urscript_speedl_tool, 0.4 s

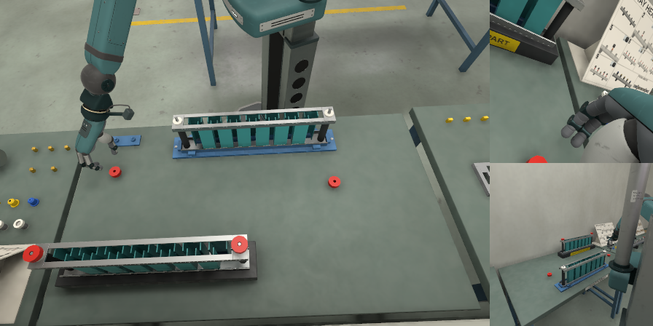R -430 680 422, 1 100 1, -63 1 -77, 42, tips 15 18 124, 24 76 125, 6 75 125. Base. Camera 773, -4 86 50, 100 4 0

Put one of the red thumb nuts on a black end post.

speedl(in_tool([-0.006, 0.009, 0.058, 0.01, -0.01, 0.02]), a=5)
rq_move(142)
set_thumb([0.000, 0.000, 0.000])
set_index([0.000, 0.000, 0.000])
set_middle([0.000, 0.000, 0.000])
set_base([0.000, 0.000, 0.000])
